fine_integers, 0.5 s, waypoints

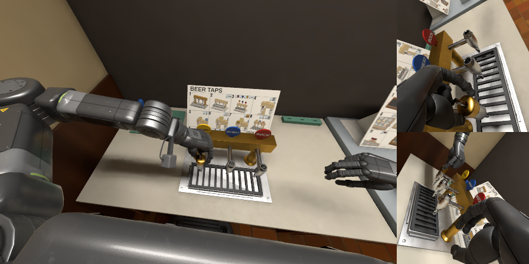R 251 -387 222, 14 38 -91, 31 86 40, 26, tips 15 26 124, 24 67 126, 7 68 126, -10 40 66, -21 39 60. L 280 25 203, -6 -2 -100, -34 94 0, 8, tips -3 -31 124, 33 -63 126, 7 -44 69, -10 -41 62, -21 -40 56. Base. Head 7 52. Camera 74 7 625, 60 7 -80, 12 -99 0
25099,-38676,22175,5240,29604,6266,2631,1510,2607,12422,2371,6704,12559,657,6773,12559,-1026,4016,6570,-2114,3896,5957,27961,2549,20261,5361,-30303,204,762,-318,-3116,12415,3280,-6310,12616,679,-4445,6933,-1014,-4121,6179,-2103,-4049,5638,0,0,0,1188,9021

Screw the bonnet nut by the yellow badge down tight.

25125,-38685,22170,5243,29609,6256,2637,1498,2534,12420,2367,6642,12558,655,6779,12556,-1030,4013,6559,-2092,3890,5962,27997,2533,20216,5344,-30292,223,2526,1541,-1919,12399,1534,-7511,12564,672,-4457,6872,-1018,-4117,6167,-2068,-4052,5660,0,13,0,1164,9017
